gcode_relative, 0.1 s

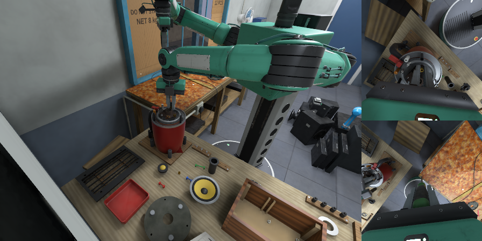R 499 -296 401, 0 0 -100, -26 -97 0, 29. L 583 -30 215, 0 0 -100, -82 57 0, 9. Base. Camera 837 515 602, -39 -69 -61, -88 46 4

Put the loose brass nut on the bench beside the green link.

T1 G91 G1 X0.0 Y0.0 Z0.0 A0.0 B0.0 C0.0 S0.0
T2 G91 G1 X-0.3 Y0.2 Z2.0 A0.0 B0.0 C0.0 S0.0
